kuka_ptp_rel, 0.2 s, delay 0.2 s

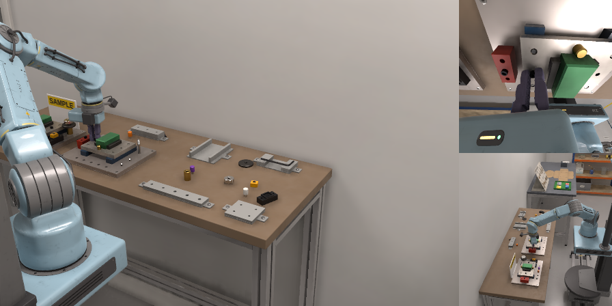R joints -65 53 -54 98 33 66 139, 516 284 55, 0 0 -100, 25 -97 0, 8. Torso joints 530. Base. Camera -611 -850 743, 78 45 -43, 50 -87 0

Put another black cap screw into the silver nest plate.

PTP_REL {A1 0.04, A2 -0.16, A3 -0.06, A4 0.12, A5 -0.09, A6 0.01, A7 -0.11}
GRIP(23.1)
